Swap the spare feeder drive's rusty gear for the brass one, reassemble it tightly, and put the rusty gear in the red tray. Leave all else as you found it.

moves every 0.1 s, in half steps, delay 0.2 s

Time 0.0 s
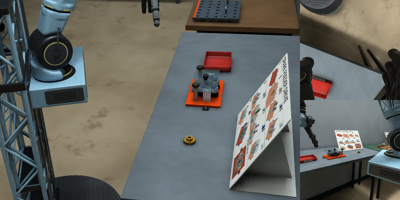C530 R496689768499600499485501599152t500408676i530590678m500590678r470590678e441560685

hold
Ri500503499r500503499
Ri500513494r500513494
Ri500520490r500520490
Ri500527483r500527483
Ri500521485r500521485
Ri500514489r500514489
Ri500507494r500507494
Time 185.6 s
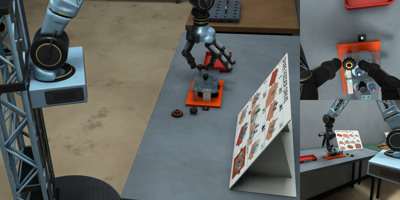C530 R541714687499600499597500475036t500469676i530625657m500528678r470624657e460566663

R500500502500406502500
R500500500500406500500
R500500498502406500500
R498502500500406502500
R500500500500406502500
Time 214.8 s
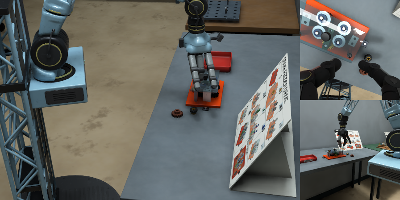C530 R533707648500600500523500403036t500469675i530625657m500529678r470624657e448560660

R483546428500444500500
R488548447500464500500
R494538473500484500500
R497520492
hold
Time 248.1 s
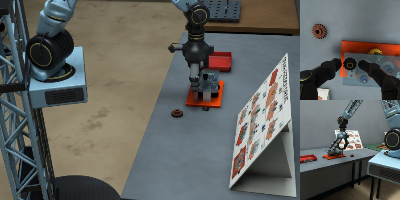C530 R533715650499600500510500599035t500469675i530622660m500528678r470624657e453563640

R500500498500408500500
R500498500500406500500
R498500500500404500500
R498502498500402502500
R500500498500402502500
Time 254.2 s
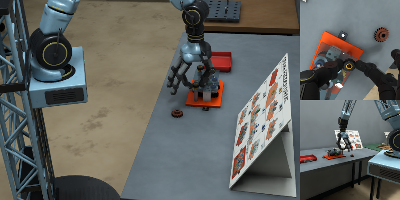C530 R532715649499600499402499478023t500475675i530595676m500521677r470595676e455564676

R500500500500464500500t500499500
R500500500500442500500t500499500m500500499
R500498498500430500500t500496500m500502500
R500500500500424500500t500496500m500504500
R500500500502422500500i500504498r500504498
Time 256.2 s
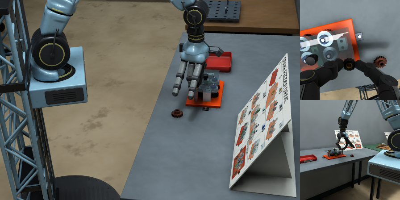C530 R533715649499600500452499412021t500475676i530622659m500520677r470623659e454563668

R500498500500582500500i500492506r500492506
R500498500500582500500i500492505m500444461r500492505
R500498500500576498500i500492505r500493504
R500498500500548498500i500492505r500496502
R499498504500520500500t500539479i500492505r500494503
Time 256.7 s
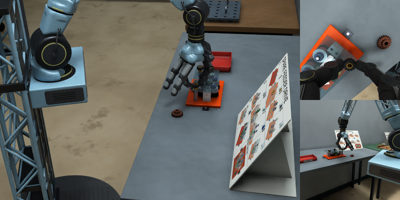C530 R533715650499600500407499462020t500476675i530610668m500520677r470610669e455564674

R499498506i500493504r500493504
hold
Rt500530486i500499500m500455474
Rt500510497i500502499m500483494r500502499
Rt500499500m500499500r500504498
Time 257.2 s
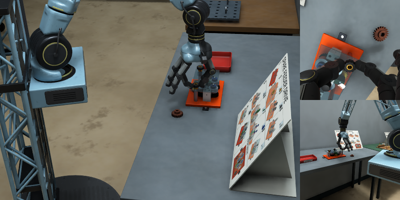C530 R533715649499600499401499484019t500477675i530599675m500520677r470601674e455565676

Rm500500499
Rt500500499m500500499
Rt500500499
Rt500498500m500501500
R500496502t500495500i500508495m500504500r500507495
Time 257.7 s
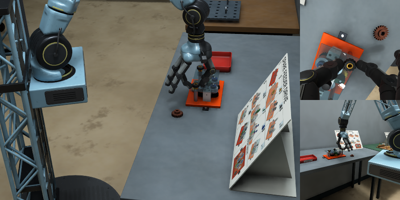C530 R533715649499600500401499484026t500474675i530601674m500524678r470603673e455564677

R500492502t500493501i500515491m500505500r500513491
R500482500t500495501i500515490r500515490
R500474498t500498501i500513490r500514490
R500468500t500501500i500510492r500509493
R500470500t500501500i500507494r500505495
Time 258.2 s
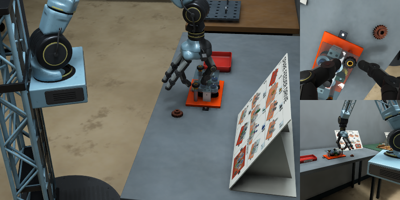C530 R533713650499600500401499484036t500469675i530614666m500528678r470614665e454564676

R500482500
Ri500501499r500503497
R500500500i500504496
Rr500505496
Ri500504496r500504496
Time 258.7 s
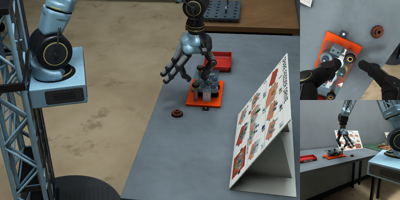C530 R533707650499600500401499484036t500469676i530622660m500529678r470620661e450562676

Rt500491504m500509503r500502498
Rt500471507m500529506
Rt500452504m500548503
Rt500449497i500504496m500550497r500501499
Rm500534494
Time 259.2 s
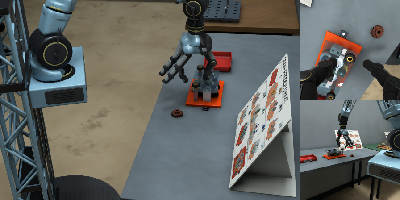C530 R533707650499600500401499484057t500460680i530622659m500540682r470624657e450562676

Rt500479493
Rt500491496i500503497
Rt500496498
Rt500503500i500504496m500499499
Rt500507501m500491502
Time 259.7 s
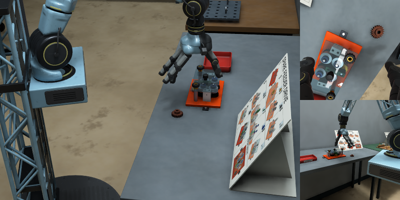C530 R533707650499600500401499484152t500409677i530622660m500590678r470625657e450562676

Rt500525507m500474507
Rt500526507m500474506
Rt500524505m500474504
Rt500516502m500479502
Rt500512500m500483500
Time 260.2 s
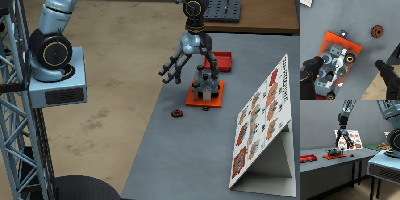C530 R533707650499600500401499484111t500431682i530622660m500565684r470625656e450562676

Rt500511499m500487499
Rt500513498m500491498
Rt500515496m500492497
Rt500516495m500493497
Rt500515494m500493497
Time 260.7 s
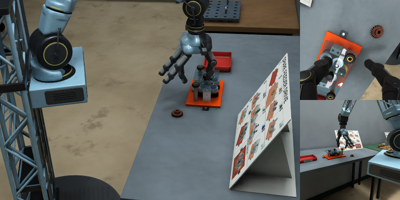C530 R533707650499600500401499484069t500450682i530622660m500542684r470625656e450562676

Rm500493497
R498500498t500491495i500503497m500509495
R493496491t500491491m500507490
R481494483t500496487m500503486
R464500463502496500500t500504484m500495484
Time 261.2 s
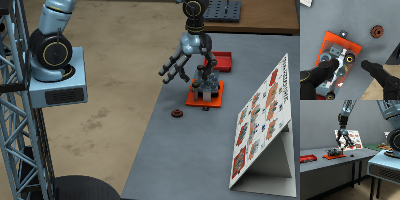C530 R532707649499600500401499484053t500461675i530621660m500538677r470625656e450562676

R447510447504490501500t500508491m500497499r500499501
R442520438509480503500t500511498i500501499m500483497r500495505
R442530438513468504500t500495504i500504496m500499496r500500501
R449544445515464506500t500495500r500501499
R458556454513468506500t500496497m500506497
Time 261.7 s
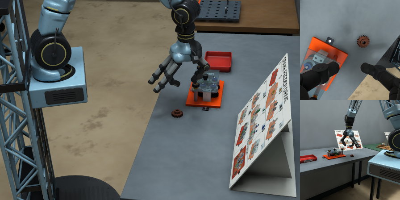C530 R521709638498600504404499473036t500468661i530620661m500528665r470623659e446559669

R473552472509478505500t500501497i500503497
R486538488t500502498r500503497
R495520497i500503497
R500506500500500500500i500506494
R500500500
